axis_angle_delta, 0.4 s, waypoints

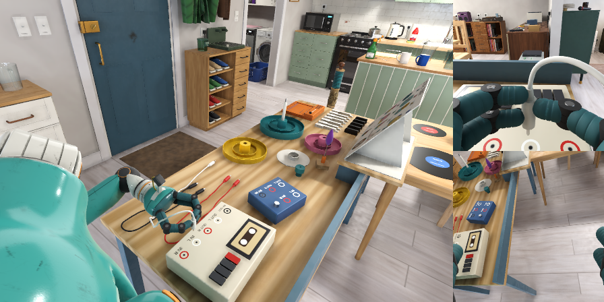R 432 -138 433, 51 62 -59, 64 -74 -22, 126, tips 0 -75 146, 12 74 147, -12 74 147. L 235 335 128, 69 -71 -13, -72 -69 -8, 5, tips 0 12 130, 12 -8 130, -12 -11 131. Base. Camera 180 -108 607, 24 82 -52, 97 -25 4

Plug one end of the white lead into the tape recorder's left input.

right position: 0.0 0.0 0.1; rotation: -0.20 -0.97 -0.15 0.2
left position: 0.2 -0.2 -2.3; rotation: -0.82 0.22 0.53 2.9; gripper: 0.0; thumb: 0.0 -1.5 -0.9; index: 0.0 1.2 -0.8; middle: 0.0 1.4 -0.8
base: 0.0 0.0 0.0
